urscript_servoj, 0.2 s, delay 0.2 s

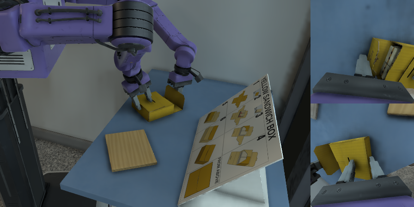R joints 98 12 55 111 -103 -60 9, 411 29 50, 30 17 -94, -82 -46 -35, 44. L joints 89 17 56 66 92 71 -38, 558 111 15, -9 -5 -99, -86 -49 10, 0. Torso joints 747. Base. Camera 349 -844 592, 10 84 -53, 99 -9 5
servoj([1.7056, 0.2098, 0.9562, 1.9364, -1.8058, -1.0434, 0.1657]) # right
rq_move(135) # right
servoj([1.5531, 0.2942, 0.9755, 1.1524, 1.5997, 1.2361, -0.6600]) # left
rq_move(255) # left
set_torso([0.747])
set_base([0.000, 0.000, 0.0000])

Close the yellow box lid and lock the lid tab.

servoj([1.7016, 0.2077, 0.9546, 1.9292, -1.8063, -1.0411, 0.1623]) # right
rq_move(137) # right
servoj([1.5876, 0.3027, 0.9452, 1.2584, 1.5277, 1.1679, -0.5117]) # left
set_base([0.000, 0.000, 0.0004])
